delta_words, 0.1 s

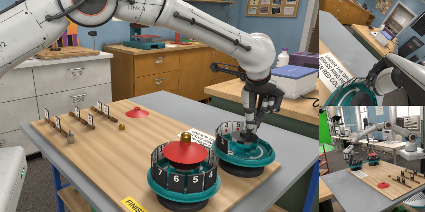R 309 339 779, 5 100 4, 57 -6 82, 3, tips 21 54 177, 33 78 178, 8 79 178, -14 61 79, -31 59 72. Base. Camera 465, 1 34 94, 100 -2 0

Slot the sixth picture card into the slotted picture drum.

R right 0 open 7t500496500i500505500m500504500r500500500l500500501 B500500500
